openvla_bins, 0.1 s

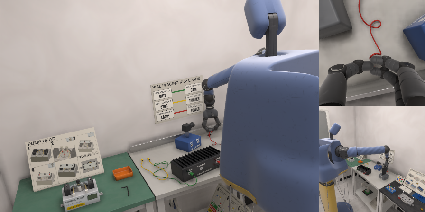R 389 185 2011, 12 95 29, -99 12 2, 0, tips 0 -7 159, 15 6 160, -15 6 160. Base. Camera 860, -11 -95 -29

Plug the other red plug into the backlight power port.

129 135 125 128 128 128 0 128 128 128 128 128 128 128 128 128 128 128 128
